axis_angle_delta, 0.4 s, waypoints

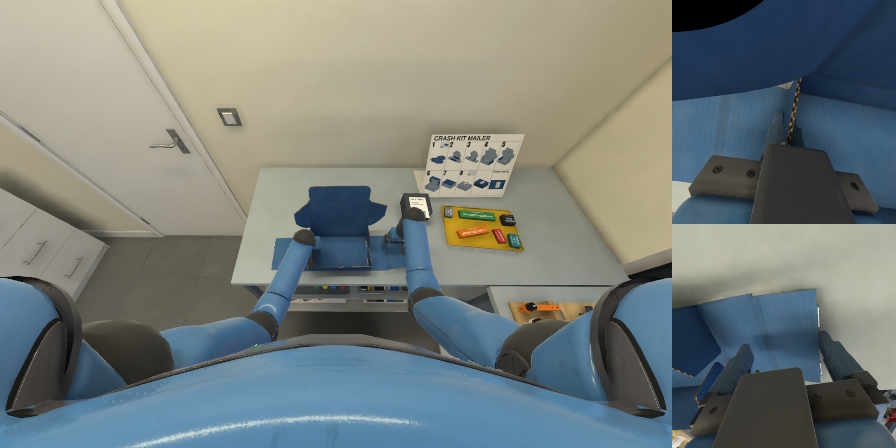R 525 -255 37, -1 6 -100, 1 -100 -7, 94. L 543 109 19, 38 1 -92, 2 -100 0, 6. Base. Head 0 58. Camera 94 -2 907, 53 0 -85, 0 -100 0

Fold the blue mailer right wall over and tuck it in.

right position: 0.2 1.2 1.3; rotation: 1.00 0.06 0.04 4.3; gripper: 9.3
left position: 0.0 0.0 -1.1; rotation: -0.38 0.79 -0.48 0.6; gripper: 0.0
base: 0.0 0.0 0.0
head: 0.6 -0.1
